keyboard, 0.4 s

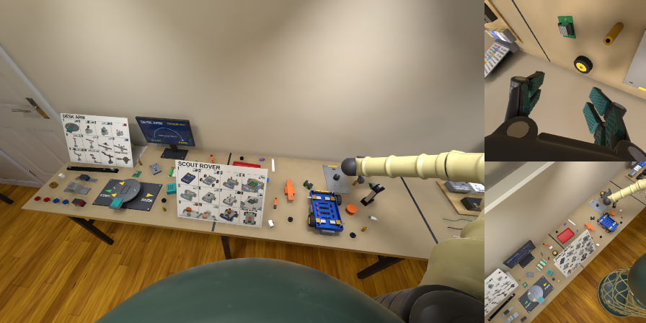R 660 775 677, 72 50 47, -68 41 61, 80. Base. Camera 1674, 0 74 67, 100 0 0

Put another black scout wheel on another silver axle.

> d39 f33 w42 i21 e25 j1
